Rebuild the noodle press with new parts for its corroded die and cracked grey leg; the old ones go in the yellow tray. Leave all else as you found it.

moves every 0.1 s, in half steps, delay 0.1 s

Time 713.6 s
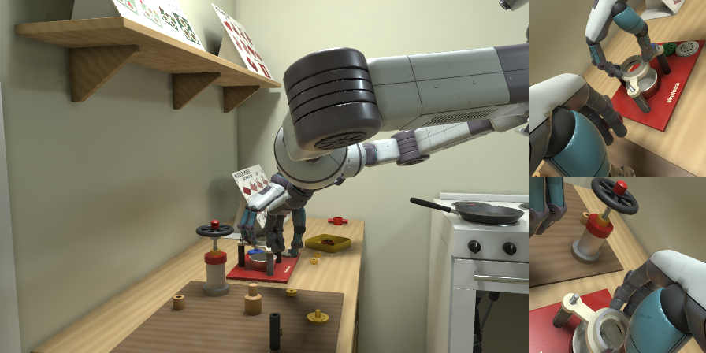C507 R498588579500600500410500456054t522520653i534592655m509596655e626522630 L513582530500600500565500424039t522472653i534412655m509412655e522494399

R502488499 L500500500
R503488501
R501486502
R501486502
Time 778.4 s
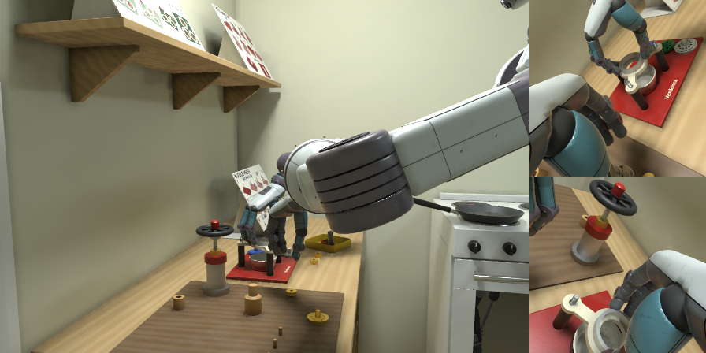C507 R498588578499600498410498456054t522520653i534592655m509595654e628525629 L515584528500600500565500424037t521471653i533413654m509413654e530520392

Rt500517498
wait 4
Rt500513498i499494499m500491497
Rt500504500i500498500m500497499
Rt500499500i500501500m500501500
hold
Rt500499500i500501500m500502500
Ri500501500
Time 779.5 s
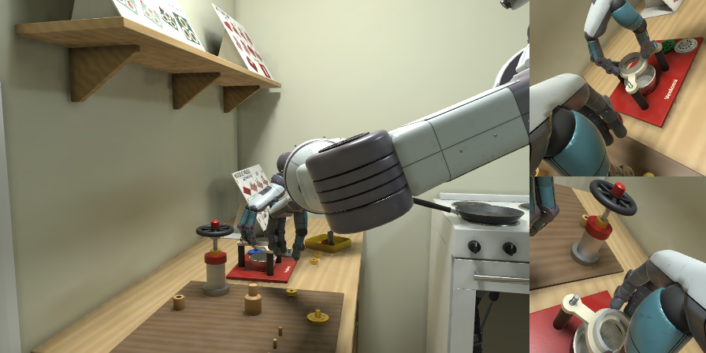C507 R498588578499600498410499456058t522517653i534594655m509597654e627525629 L514584528500600500565500424037t521471653i533413654m509413654e530520392

Rt500497500i500503500m500503500
Rt500494500i500509500m500506500
Rt500493500i500510500m500507500
Rt500496500i500507500
Rt500499500m500502500
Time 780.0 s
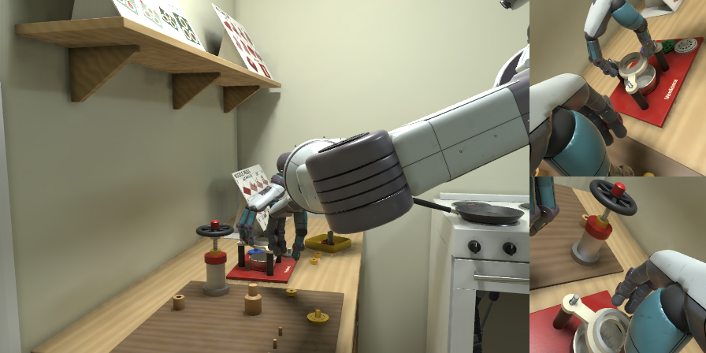C507 R498588578499600498410499456071t521511653i534603655m509604654e627525629 L514584528500600500565500424037t521471653i533413654m509413654e530520392

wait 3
R500486500502500499500 L500504500500498500500
R502468499 L501508497500496500500
R503452501502500499500 L503512496500494500500
R507450505504500498500t500502500i500499500m500498500 L503514496500492500500
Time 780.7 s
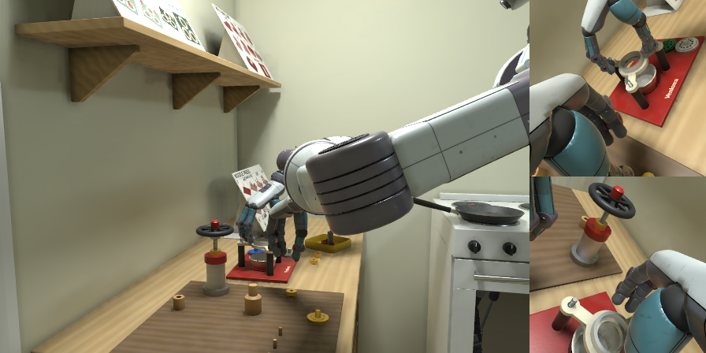C507 R498584578500600499410499456073t521511653i534604655m509604654e627522630 L514585528500600500567500426037t521471653i533413654m509413654e531522392

R519460515t500505500 L503516496500492500500
R532478528t500502500m500499500 L503516496500492500500
R544498538500500500500t500501500 L504518495500490500500
R550506544t500505500i500497500m500497500 L503514496500490500500
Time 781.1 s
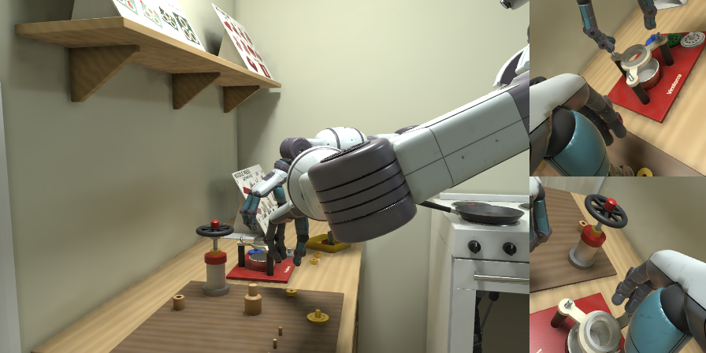C507 R503577582500600500410500456068t522514653i534603655m509603654e634519634 L515588527501600500571500430037t521471653i533413654m509413654e532525392

R552512545t500501500i500499500m500499500e557488525 L503514496500492500500
R551510548t500503500i500496500m500496500 L503516496498492501500
R550508546i500499500m500499500 L504518494498492501500
R553508547t500506500i500497500m500497500 L504518494500490500500
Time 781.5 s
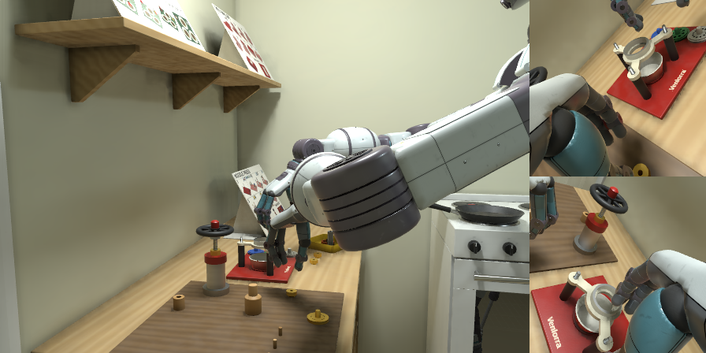C507 R513579591500600500410500456064t522517653i534601655m509601654e643517638 L516591526501600500575500434037t521471653i533413654m509413654e532526393

R552506545t500501500i500498500 L502516495501490502500
R550506544t500503500i500495500m500495500 L503514496501492502500
R551510543t499500500i500499500m500499500 L503516496500492500500
R552512541t500506500i500498500m500498500 L501516497500492500500
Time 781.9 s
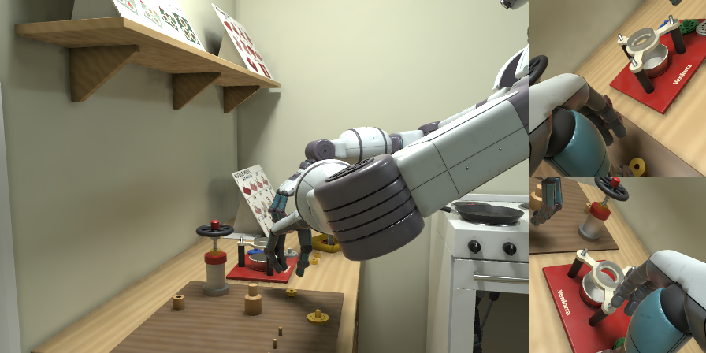C507 R525581602500600500410500456056t522520653i534597655m509596654e658515642 L516595525500600501580500440037t521471653i533413654m509413654e534530393

R550520537t500501500i500497500m500498500 L501516497498492501500e501506506
R547528534i500498500m500499500 L503516496498492501500e499506507
R544536529t500505499i500495499m500496499e541490506 L502516499500492500500
R543544523t500503500i500497500m500497500 L502518499500494500500
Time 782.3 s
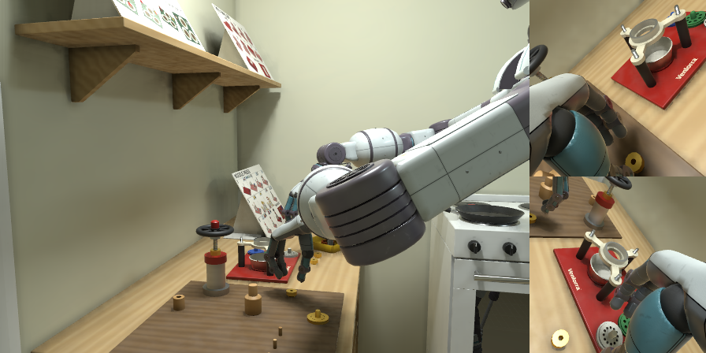C507 R534584609500600500410500456052t521522653i534595655m509595654e666514644 L516598524500600500583500444037t521471653i533413654m509413654e534531394

R541546519t500504500i500495500m500495500 L500516500500494500500
R539550516t500503500i500496500m500496500 L502520499500494500500
R529548512t500501500i500499500m501500500 L500516500500494500500
R513542507t500505500i500498500m500498500 L500510500500494500500
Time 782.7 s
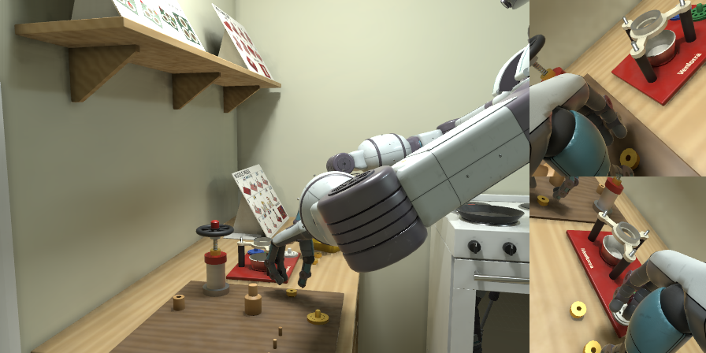C507 R543594613500600500410500456042t522527653i534589655m509590654e674513644 L517602524500600500586500448037t521471653i533413654m509413654e535534395

R504536503t499500500i500499500m500499500 L500510500
R502526499t500501500m500499500 L500508500500498500500
R501512497t500507498i500496499m500496499
Rt500501500i500499500m500500501
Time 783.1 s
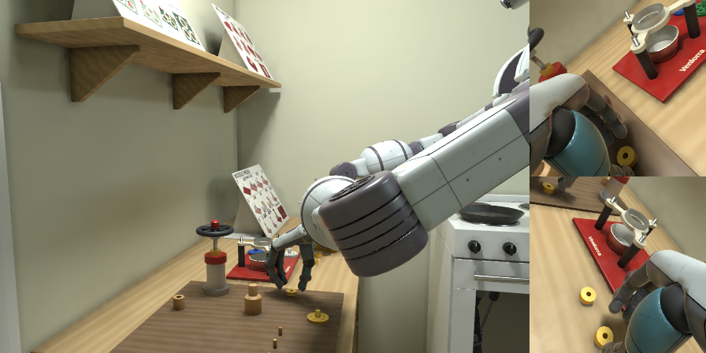C507 R545602614500600500410500456039t521529653i534588654m509589654e674516644 L517604524500600500587500451037t521471653i533413654m509413654e536535395

R500500500t500505500i500497500m500498500
Rt500496501i500501501m500500501
Ri500501500
hold
R500500500
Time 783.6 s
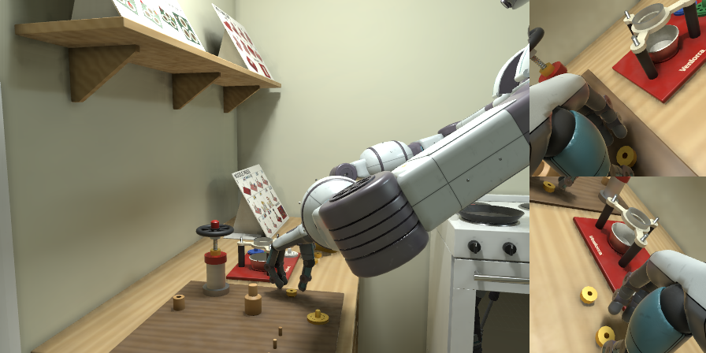C507 R545602614500600500410500456037t522530653i534587655m509587655e674516644 L517604524500600500587500451037t521471653i533413654m509413654e536535395

R500504500 L498502501
R498510501t500501500i500499500 L498506501m500501500
R498512501 L498508501
R498512501 L500508500
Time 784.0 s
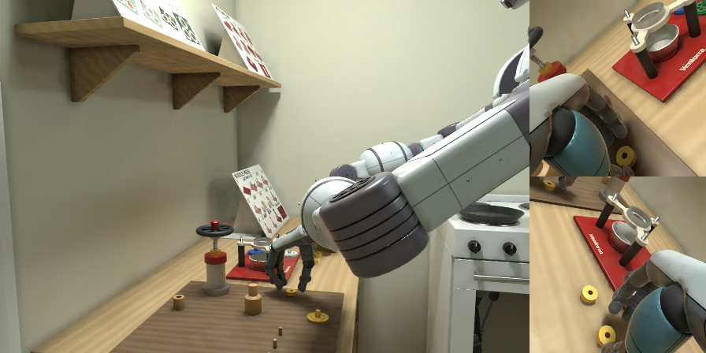C507 R545604614500600500410500456037t522530653i534586654m509587655e674517643 L517605524500600500587500451037t521471653i533413654m509413654e536536396

R500512500 L500506500500498500500
R502512499m500499499 L500508500t501499500i500501500
R500512500 L498506501
R500512500m500499500 L498506501
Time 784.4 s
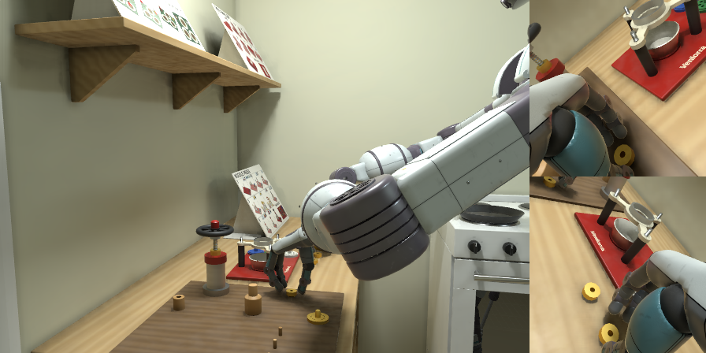C507 R545606614500600500410500456036t522530653i534586654m509586654e674518643 L516606524500600500588500452036t521470653i533414654m509414654e537537396

R500512500 L500508500m500501500
R500512500t500503500i500499500m500499500 L500508500
R497512499t499500500i500500501 L500508500
R497510499t499500500 L500508500
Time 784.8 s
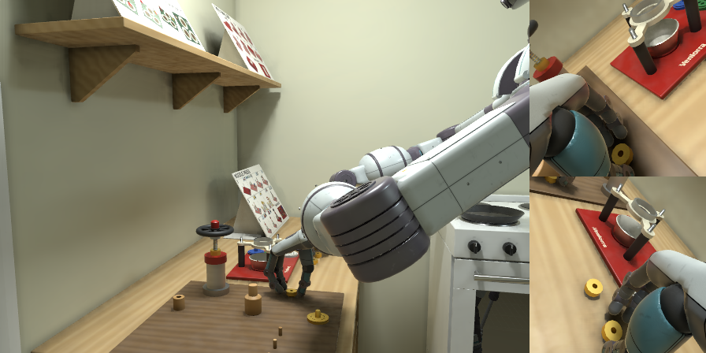C507 R545609614500600500410500456034t521531653i534586655m509585654e673519643 L516608525500600500588500452035t521470653i533414654m509414654e537537396

R500508500t500499500
R500506500i500499499 L500504500
hold
hold
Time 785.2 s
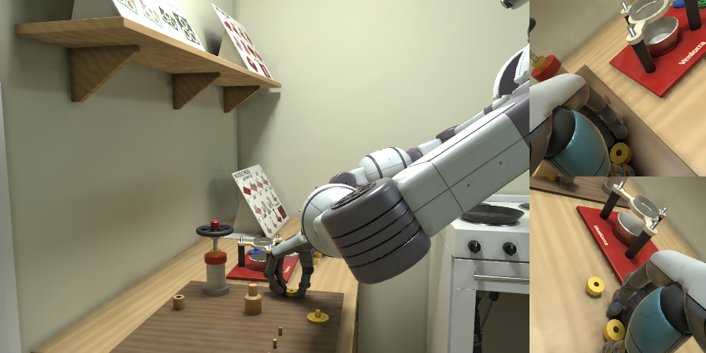C507 R544610614500600500410500456034t521531653i534585654m509585654e673520642 L516609525500600500588500452035t521470653i533414654m509415654e537538396

hold
Rt500502500i500498500m500498500 Lt500497500i500502500m500502500
Rt500504500i500496500m500496500 Lt500495500i500504500m500505500
Rt500504500m500496500 Lt500495500i500504500
Rt500504500i500496500m500496500 Lt500495500i500505500m500505500
Rt500504500i500496500m500496500 Lt500496500i500505500m500505500
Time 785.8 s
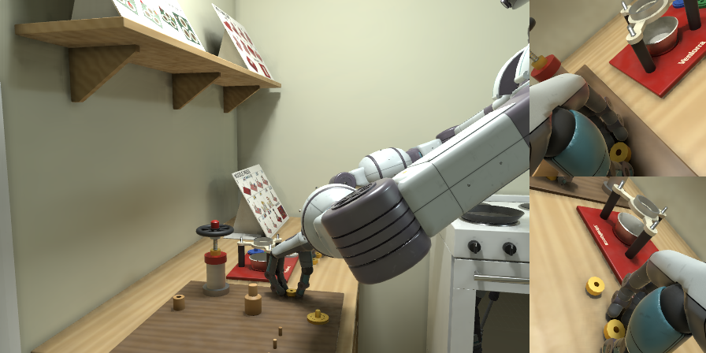C507 R544610614500600500410500456027t521534653i534581654m509581654e673520642 L516609525500600500588500452026t522465653i533418654m509419654e537538396

Rt500504500i500496500m500496500 Lt500495500i500505500m500505500
Rt500504500i500496500m500495500 Lt499500500i501500500m500505500
Rt500499500i500501500m500495500 L500500500i500499500m500505500
Rm500499500 Lt500494498i500503499m500501499
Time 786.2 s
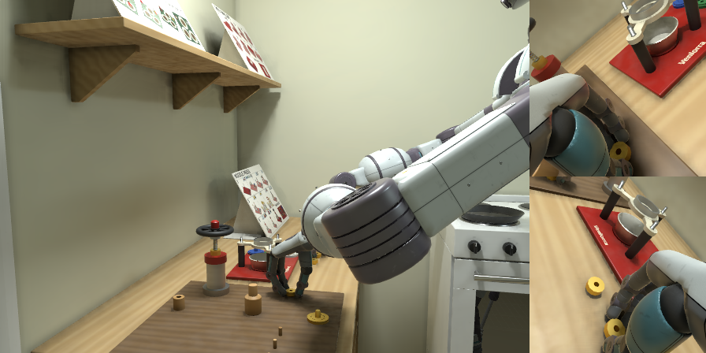C507 R544610614500600500410500456020t521536654i534578655m509576655e673520642 L516609525500600500588500452021t521464654i534421655m509425655e537538396

Rt500506498i499497499m500499499 Lt501488497i499506499m500502498
Rt501512497i499494499m500498498 Lt501491498i500504499m500500499
Rt500508498i500496499m500498499 Lt501492498i499504499m500503499
Rt501508499m500497499 Lt501491498i499505499
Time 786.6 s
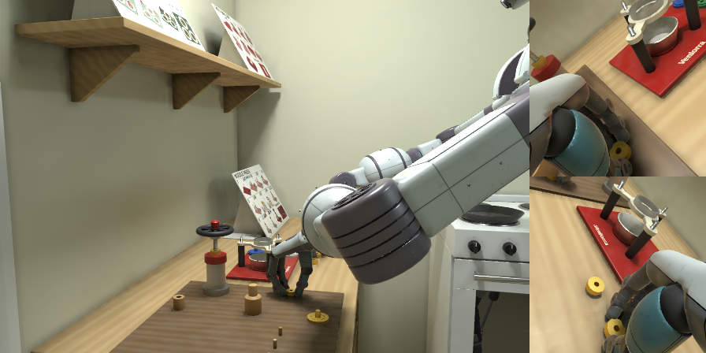C507 R544610614500600500410500456018t521538653i534578655m509576654e673520642 L516609525500600500588500452019t521462653i534422655m509424654e537538396

Rt501509498i499495499 Lt501490497i499506498m499504498
Rm500496499
Rt501510498i499494499
Rm499495498 Lt501490498m500504499
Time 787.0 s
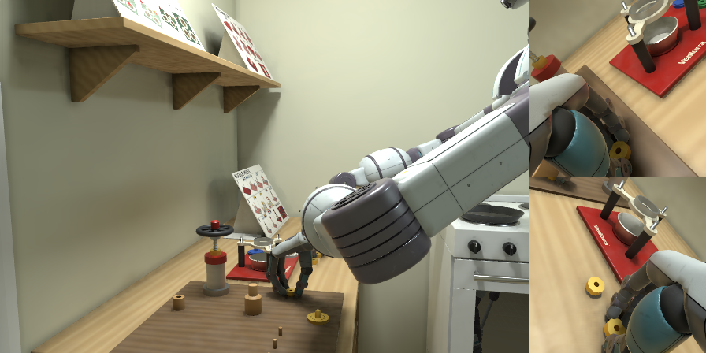C507 R544610614500600500410500456018t522539653i534578655m509576654e673520642 L516609525500600500588500452018t521461653i534422654m508425654e537538396

Lt501489498
Rt501510497 Li499507499
Rt501511497m500495498 Li499507498
Ri499494498
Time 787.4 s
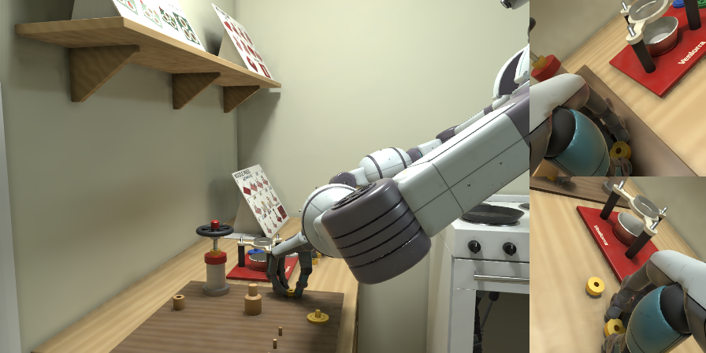C507 R544610614500600500410500456017t522539653i534577655m508576654e673520642 L516609525500600500588500452018t521461653i534422655m509425654e537538396

Lt502488497
hold
R502498499t501511497 L500494500m500505498
R502492499t501512497 L499480498500496500500t502487496e492490502
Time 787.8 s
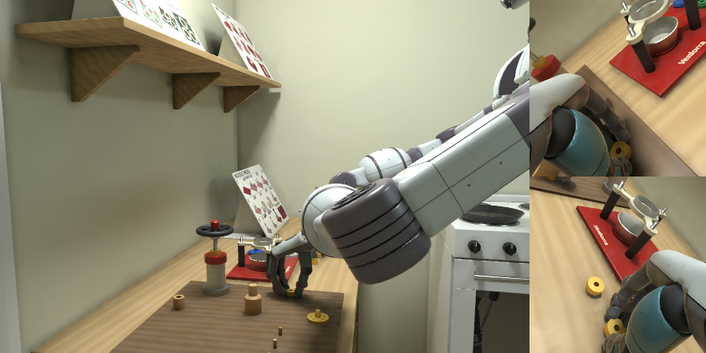C507 R545610614500600500410500456017t522539653i534577655m509576654e673520642 L516608525500600500588500452018t522461653i534422655m509425654e537538396

R501482502i499493498e503486505 L500462500498492501500i498508498e489484505
R500474500m500494498e503482505 L499448503498490501500e488484511
R498466501t501513497 L497440513500484500500e487486522
R502470499i498493498 L493448522500476500500e485496541
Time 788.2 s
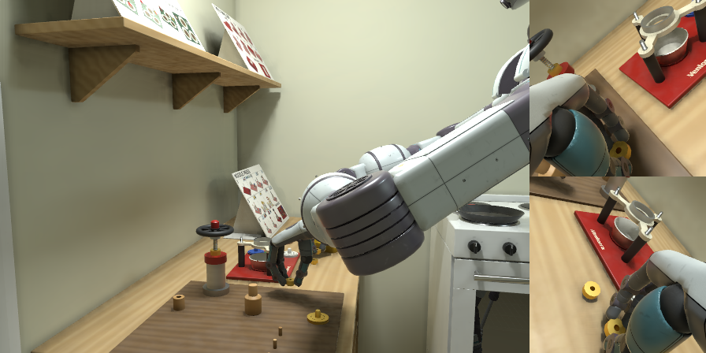C507 R545605614500600500410500456017t522539653i534577655m509576654e673517643 L516598525500600500591500459017t522461653i534421655m509425654e535535398

R499466503 L488452533500468500500e484502562
R497468504 L486456543497464499500
R496468505 L485458546497462499500
R496470505498498501500 L487462545498462501500
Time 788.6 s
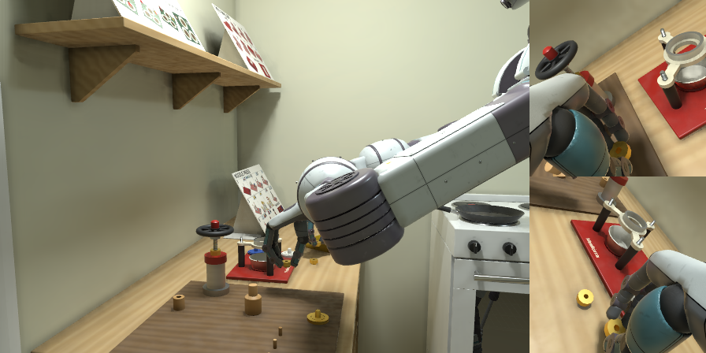C507 R544598615500600500410500456017t522539653i534577655m509576654e674514644 L513589533501600500599499483017t522461653i534421655m509425654e532536413

R496470505498496501500 L486462543499462503500
R495470507500496500500 L487464545498462501500e495500590
R492470511500496500500 L489468548498462501500e495498592
R493472513500496500500 L485474550498462501500e501500594
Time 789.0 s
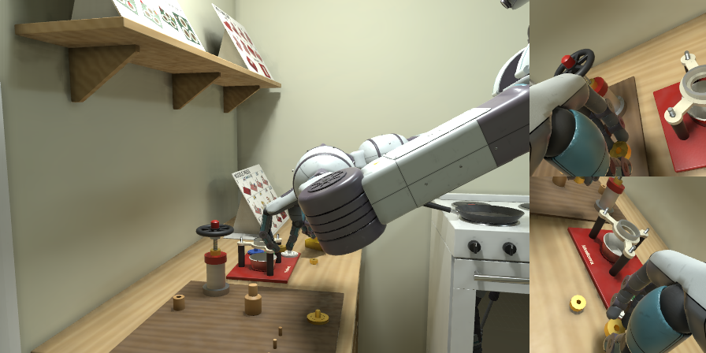C507 R543592616499600500411500454017t522539653i534577655m509576654e674512645 L511581542501600500599499511017t522461653i534421655m509425654e531537430

R493474513499496498500 L485484550498460501500e507506593
R492470511500496500500 L483492551498462501500e512504593
R489470510500496500500 L482498552499462503500e510492589
R491472509500496500500 L483502551499462503500e497460587
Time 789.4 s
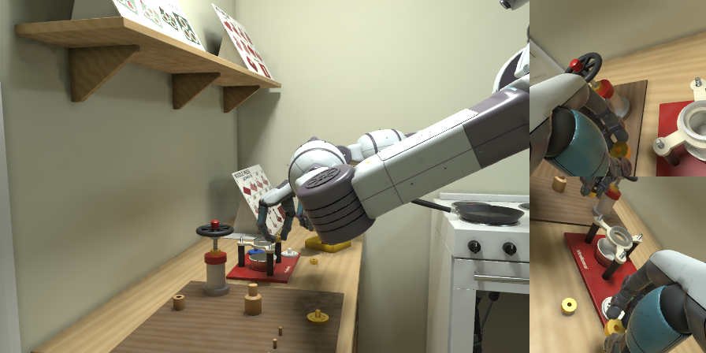C507 R541586619500600500413500451017t522539653i534577655m509576654e673511645 L507579553501600500592499539017t522461653i534421655m509425654e532537449

R491472509500496500500 L484502548498464501500e488440578
R492476511 L486504539500470500500e493448564
R493480508500498500500 L491510527501480502500e498466544
R495484503500498500500 L495512512501490502500e498480521
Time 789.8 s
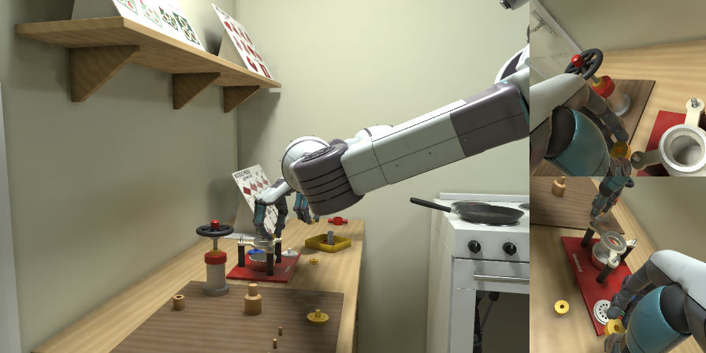C507 R539581621500600500414500449017t522539653i534577655m509576654e672510645 L504581562500600500582500558017t522461653i534421655m509425654e531527463

R497492499 L499514503e496490506
R500496500 Lt500488497
hold
L500500500
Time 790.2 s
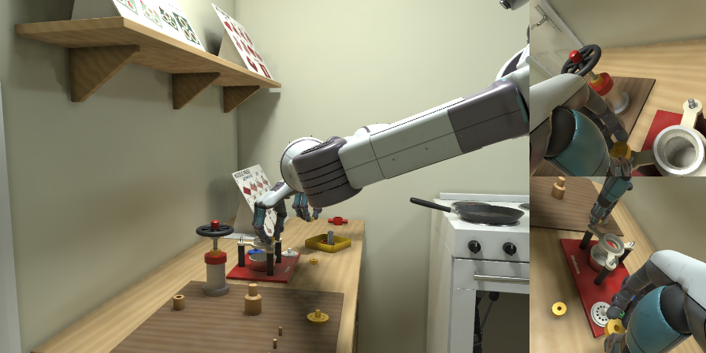C507 R539579621500600500414500449017t522539653i534577655m509576654e671510645 L504582562500600500581500559017t521461653i533422655m509425654e531525464

R500502500
hold
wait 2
L500500500
L501502502e496486502
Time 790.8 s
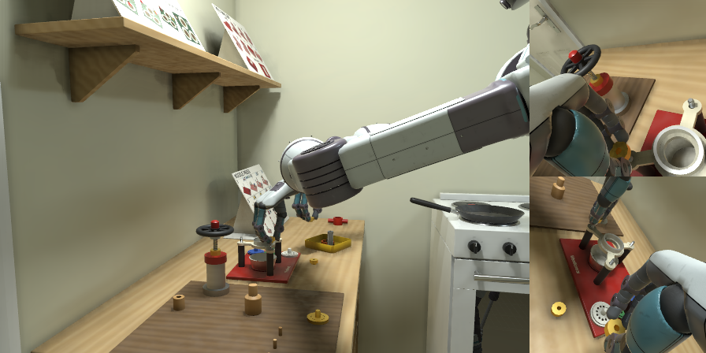C507 R539580621500600500414500449017t522539653i534577655m509576654e671510645 L504583562500600500581500559017t521461653i533422655m509425654e531526464

L501504502e493478504
Le492478502
L500506500e494484501
Le494482501
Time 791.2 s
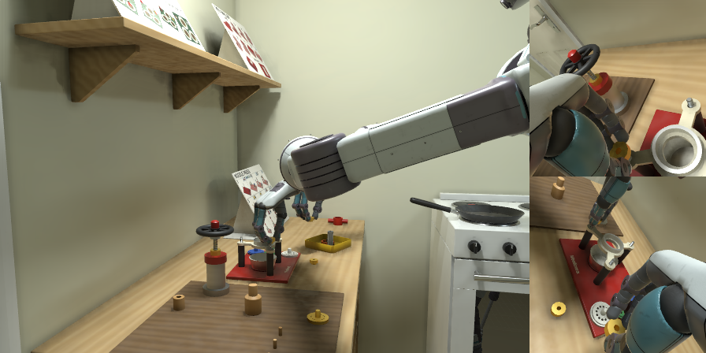C507 R539580621500600500414500449017t522539653i534577655m509576654e671510645 L504584562500600500581500559017t521461653i533422655m509425654e529522464

L500500500e494482501
L502504499e494482501
Le495482503
L500502500e496482502
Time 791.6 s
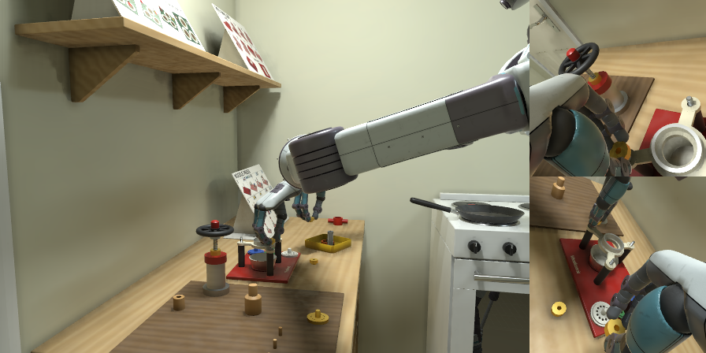C507 R539580621500600500414500449017t522539653i534577655m509576654e671510645 L504584562500600500581500559017t521461653i533422655m509425654e528519465

L500504500e496482502
L500506500e495482503
hold
L500502500
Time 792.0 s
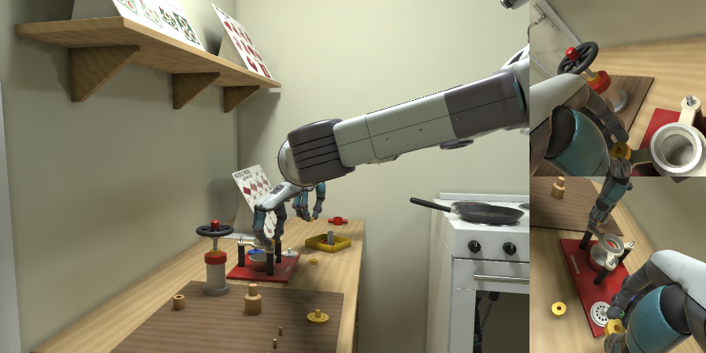C507 R539580621500600500414500449017t522539653i534577655m509576654e671510645 L504585562500600500581500559017t521461653i533422655m509425654e527515465

L500502500
L500504500
L500504500
L500504500
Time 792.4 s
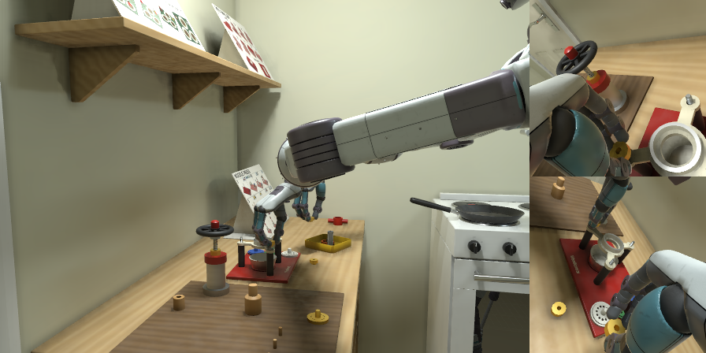C507 R539580621500600500414500449017t522539653i534577655m509576654e671510645 L504586562500600500581500559017t521461653i533422655m509425654e527515465

hold
L502502499
L502502499
Lt502487497i499509497
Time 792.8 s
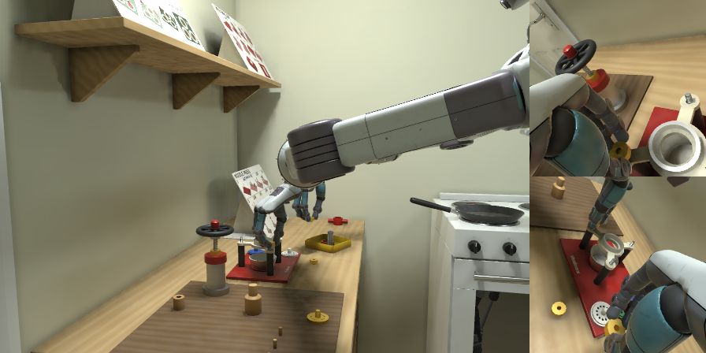C507 R539580621500600500414500449017t522539653i534577655m509576654e671510645 L504586562500600500581500559017t521461653i533422655m509425654e527515465

L501502502
L501502502
L500498500
hold
hold
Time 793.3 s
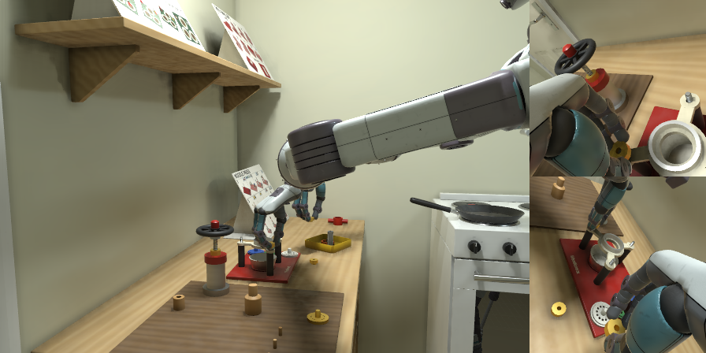C507 R539580621500600500414500449017t522539653i534577655m509576654e671510645 L504587562500600500581500559017t521461653i534422654m509425654e527516465

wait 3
L501500502500504500500
L501500502500522500500
L502502499502542499500
L500502500502560499500
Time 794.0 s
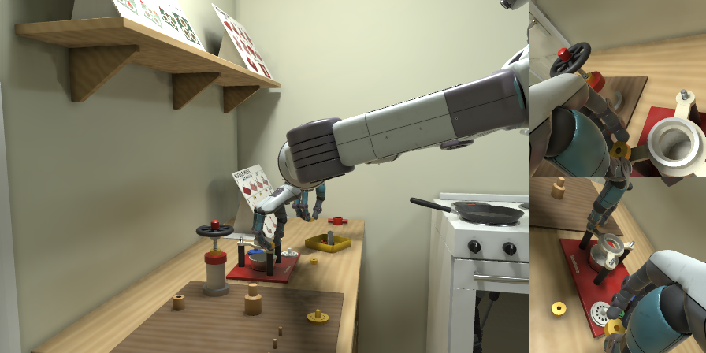C507 R539580621500600500414500449017t522539653i534577655m509576654e671510645 L504587562500600500589500546017t521461653i534422655m509425654e526514461

L500504500502570499500
L502502499502574499500
L502502499502574499500
L500502500502574499500
